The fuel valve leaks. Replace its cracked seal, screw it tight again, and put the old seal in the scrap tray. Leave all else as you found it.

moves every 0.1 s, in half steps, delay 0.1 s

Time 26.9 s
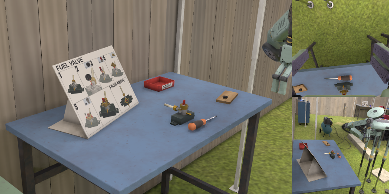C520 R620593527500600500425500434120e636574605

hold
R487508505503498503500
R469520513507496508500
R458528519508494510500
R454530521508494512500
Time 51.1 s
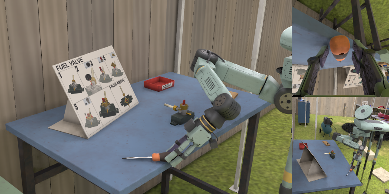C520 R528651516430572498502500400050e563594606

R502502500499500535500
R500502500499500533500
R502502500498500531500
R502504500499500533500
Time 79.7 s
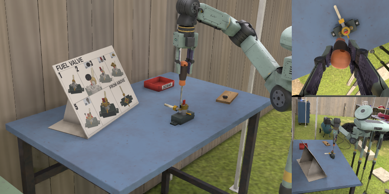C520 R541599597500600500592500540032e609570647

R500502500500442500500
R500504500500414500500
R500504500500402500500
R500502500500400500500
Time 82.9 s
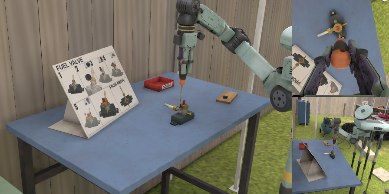C520 R541597597500600500543500410032e602578649

hold
hold
hold
R500498500500544500500
R500498500500588500500
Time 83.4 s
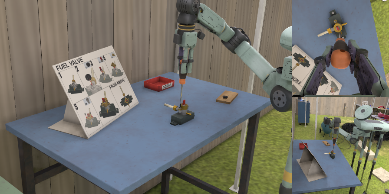C520 R541597597500600500543500410032e602578648

R500498500500602500500e535456491
R500500500498602500500
R500500500498602500500e514484497
R500500500500600500500e497506503
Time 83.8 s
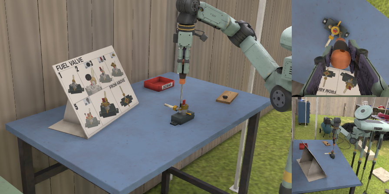C520 R541597597500600500473500404032e609569646

R498500500500600500500e498502500
R498500500500600500500e502498500
R500498500500604500500e498504502
R500500500500602500500e500502500
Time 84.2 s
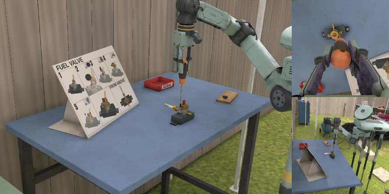C520 R541597597500600500413500450032e609569646

R500500500500602500500e504498499
R500500502500602500500e502498500
R500500502500604500500e502500502
R500500500500602500500e500502502
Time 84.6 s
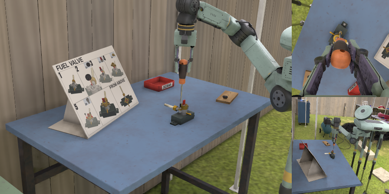C520 R541597597500600500403500524032e609569646

R502500500500600500500e500502502
R502500500500602500500e500500500
R500500500500602500500e500500500
R500498500500604500500e500500500
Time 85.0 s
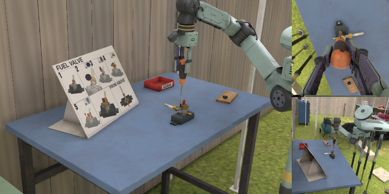C520 R541597597500600500447500585032e609570647

R500500500500604500500e500500500
R500500500500602500500e500502500
R500500500500604500500e500502500
R500498498500602500500e500500500
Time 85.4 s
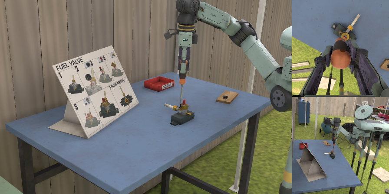C520 R541597597500600500523500597032e609570647

R502498500500602500500e500498500
R500500500500596500500e500500502
R500502500500568500500e495508503
R500504500500536500500
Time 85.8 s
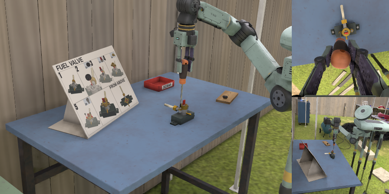C520 R541597597500600500584500554032e609569647

R500504500500516500500
R500504500
R500504500
R500504500500498500500
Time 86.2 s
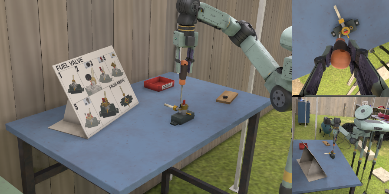C520 R541598597500600500592500539032e609570647

R500504500500488500500
R500504500500472500500
R500502500500442500500
R500502500500414500500
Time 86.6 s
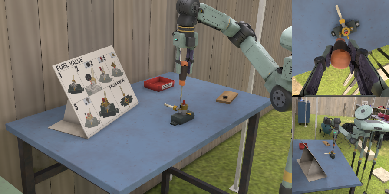C520 R541598597500600500588500548032e608572648

R498502500500402500500
R498502500500398500500
R500502500500398500500e487522505
R500502500500398500500e498506502
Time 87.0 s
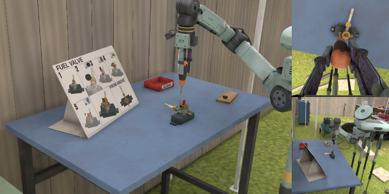C520 R541598597500600500537500593032e602579649

R500502500498400500500e502502502
R500504500500398500500e500502502
R500504500500398500500e500502502
R500504500500398500500e500502502
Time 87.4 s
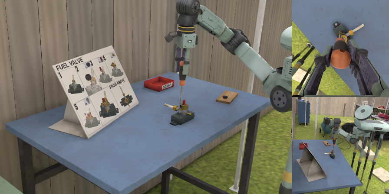C520 R541598597500600500462499593032e602579649

R498504500500402498500e500502500
R498504500500402498500e500502500
R500504500500398500500e500502502
R500504500500398500500e500502502
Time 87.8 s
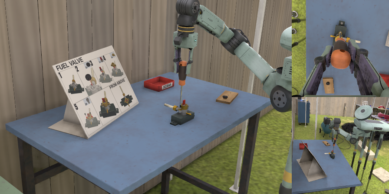C520 R541598597500600500409500541032e602579649

R500502500500398498500e500502502
R500502500500400498500e500502500
R500502500500400500500e500502502
R500502500500398500500e500502502
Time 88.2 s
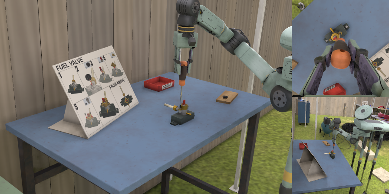C520 R541598597500600500406500467032e602579649

R500502500500400498500e500500500
R500502500500400498500e502500500
R500502500500400500500e500500500
R500502500500400500500e500502502
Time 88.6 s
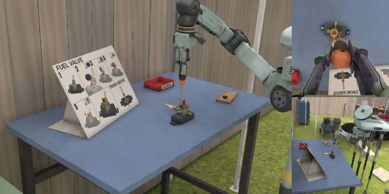C520 R541598597500600500456500410032e602579649

R500502500500400500500e500502502
R500502500500404500500e500500500
R500502500500426500500e500500500
R500500500500454500500e502498500
